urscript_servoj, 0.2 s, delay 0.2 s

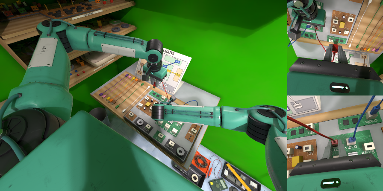R joints 77 -5 -115 90 35 -84 -62, 551 124 73, 67 -8 -74, -11 -99 0, 17. L joints 100 53 -103 118 84 -78 60, 543 233 265, 18 -2 -98, 11 99 0, 17. Torso joints 760. Base. Head 32 50. Camera 121 43 706, 54 34 -77, 53 -85 0
servoj([1.3390, -0.0862, -2.0104, 1.5755, 0.6147, -1.4647, -1.0755]) # right
rq_move(216) # right
servoj([1.7388, 0.9210, -1.7948, 2.0596, 1.4594, -1.3548, 1.0454]) # left
rq_move(216) # left
set_torso([0.760])
set_base([0.000, 0.000, 0.0000])
set_head([0.5603, 0.8685])

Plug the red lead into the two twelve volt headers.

servoj([1.3389, -0.0861, -2.0103, 1.5771, 0.6156, -1.4663, -1.0755]) # right
rq_move(186) # right
rq_move(254) # left
set_head([0.5597, 0.8672])
